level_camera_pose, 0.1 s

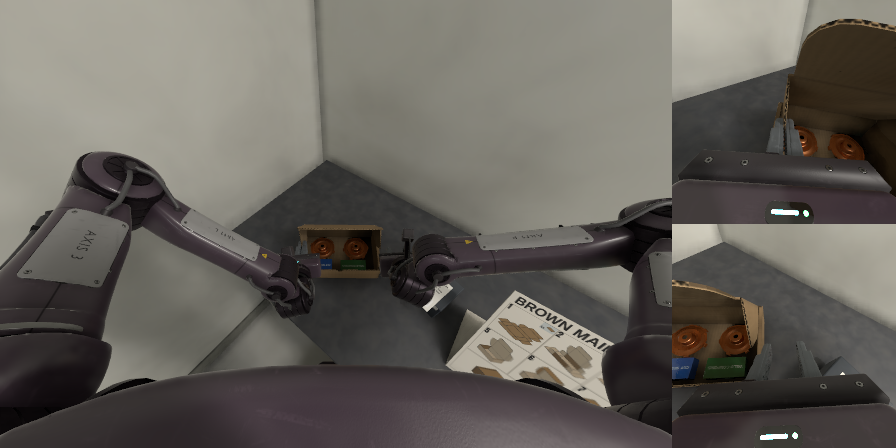R 176 563 326, 12 65 75, 99 -16 -2, 35. L -101 578 355, -4 39 92, 100 -6 7, 2. Base. Head 0 53. Camera 708, 0 80 60, 100 0 0
R544641332512565575599484498035 L475644339496539592600494507002 B500500500 E500500

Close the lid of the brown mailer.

R545639333515568572599485494056 L475645339496539592600494506000
